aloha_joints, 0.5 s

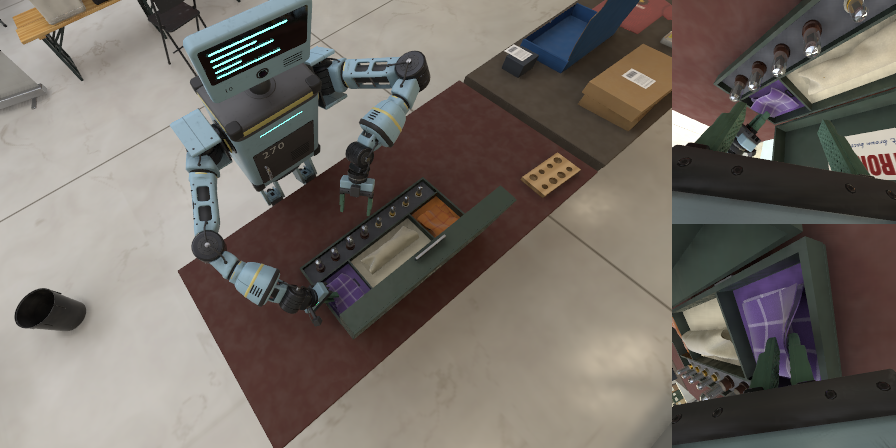R joints 85 35 -97 62 -59 45 12, 596 -183 858, 17 58 -80, 0 -81 -59, 13. L joints 125 33 -117 120 77 -45 44, 442 53 1040, 32 -38 -87, 77 64 0, 85. Torso joints 494. Base. Camera 896 -270 2036, -41 21 -89, 60 79 -9
[2.173, 0.577, -2.044, 2.101, 1.336, -0.777, 0.762, 0.77, 1.492, 0.606, -1.701, 1.087, -1.029, 0.792, 0.207, 0.12, 0.494, 0.000, 0.000, 0.000]

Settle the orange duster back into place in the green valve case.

[2.173, 0.577, -2.044, 2.101, 1.336, -0.777, 0.762, 0.77, 1.515, 0.639, -1.699, 1.118, -1.030, 0.812, 0.216, 0.14, 0.494, 0.000, 0.000, 0.000]
